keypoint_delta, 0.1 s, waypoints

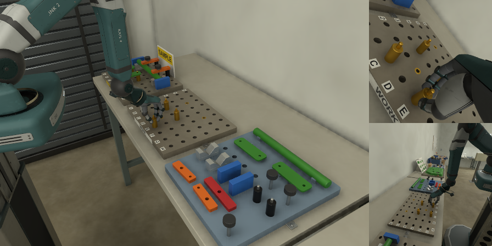R -158 616 988, 4 100 3, 67 -5 74, 13, tips 16 34 123, 24 64 125, 5 60 124. Base. Camera 1529, -3 54 84, 100 6 0

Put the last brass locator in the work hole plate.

R502500501480500481512499516t500487501i499510500m501513501
